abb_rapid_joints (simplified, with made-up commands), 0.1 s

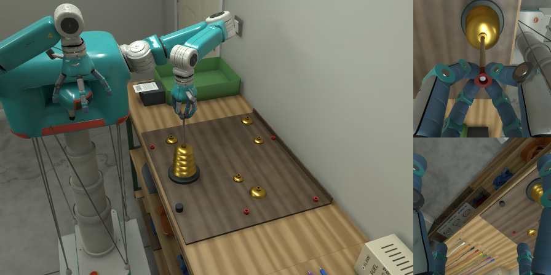R joints 113 16 -50 74 106 -115 0, 351 51 454, 0 0 -100, 0 100 0, 126, tips 0 -73 123, 72 0 123, 0 72 123, -72 0 123. L joints 76 107 -61 138 -68 87 6, 278 370 285, 0 0 -100, 72 -70 0, 12, tips 0 13 123, 12 0 123, 0 -12 123, -13 0 122. Torso joints 534. Base. Camera 1325 52 998, -75 29 -60, 34 94 3
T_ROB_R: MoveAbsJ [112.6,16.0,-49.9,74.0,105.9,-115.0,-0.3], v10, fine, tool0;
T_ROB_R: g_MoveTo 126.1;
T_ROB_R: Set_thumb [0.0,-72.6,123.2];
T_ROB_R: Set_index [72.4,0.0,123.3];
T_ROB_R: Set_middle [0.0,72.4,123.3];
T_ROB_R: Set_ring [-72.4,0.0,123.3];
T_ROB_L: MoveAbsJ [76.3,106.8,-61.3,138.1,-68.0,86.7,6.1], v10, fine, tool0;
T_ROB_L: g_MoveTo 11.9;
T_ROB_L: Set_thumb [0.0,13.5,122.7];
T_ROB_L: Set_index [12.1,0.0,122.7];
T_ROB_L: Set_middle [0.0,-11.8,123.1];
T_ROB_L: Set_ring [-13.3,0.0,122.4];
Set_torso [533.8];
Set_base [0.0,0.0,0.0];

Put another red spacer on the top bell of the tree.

T_ROB_R: MoveAbsJ [112.6,16.0,-49.9,74.0,105.9,-115.0,-0.2], v10, fine, tool0;
T_ROB_R: Set_thumb [0.0,-72.5,123.2];
T_ROB_L: MoveAbsJ [74.5,109.7,-62.3,137.5,-66.3,82.0,1.8], v150, fine, tool0;
T_ROB_L: g_MoveTo 0.0;
T_ROB_L: Set_thumb [0.0,4.6,118.3];
T_ROB_L: Set_index [2.0,1.0,117.6];
T_ROB_L: Set_middle [0.0,-0.7,117.2];
T_ROB_L: Set_ring [-3.2,1.0,117.3];
Set_base [-0.1,0.0,0.0];
